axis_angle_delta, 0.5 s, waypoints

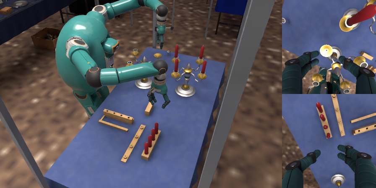R 497 -412 1011, 0 0 -100, -87 49 0, 43, tips 0 -31 145, 12 30 147, -12 30 146. L 460 131 1056, 0 -1 -100, 22 -98 0, 51, tips 0 34 145, 12 -33 147, -12 -34 147. Base. Camera 550 -1329 1883, -12 74 -66, 99 14 -2

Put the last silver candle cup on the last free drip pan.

right position: 0.0 0.0 0.0; rotation: -0.98 0.21 -0.08 0.1; gripper: 4.4; thumb: 0.0 0.0 0.0; index: 0.0 0.1 0.0; middle: 0.0 0.0 0.0
left position: 3.3 19.2 -0.7; rotation: 0.00 0.01 1.00 32.7; gripper: 5.1; thumb: 0.0 0.0 0.0; index: 0.0 0.0 0.0; middle: 0.0 0.0 0.0
base: 0.0 0.0 0.0
